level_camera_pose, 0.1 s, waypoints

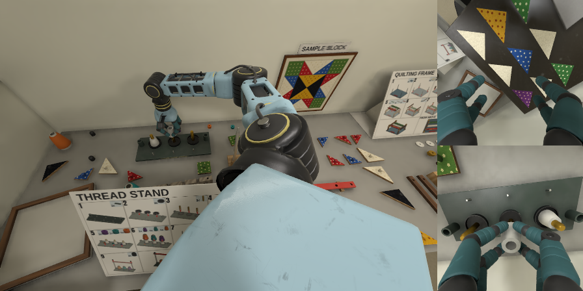R -203 545 501, 0 100 0, -100 0 -2, 5, tips 19 -10 129, 19 12 130, -19 14 129, -19 -9 130. L -481 322 -189, 0 100 0, -55 0 -83, 80, tips 18 48 131, 19 -48 131, -19 -49 131, -19 48 131. Base. Head -64 52. Camera 635, 0 79 61, 100 0 0
R449636375500600500400500498005t500500500i500500500m500500500r500500500 L380580203500600500445500417080t500500500i500500500m500500500r500500500 B500500500 E500500

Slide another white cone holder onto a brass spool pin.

R449637375500600500400500498000t499507497i501490495m501489495r501509495 L380580203500600500445500416080 E501500
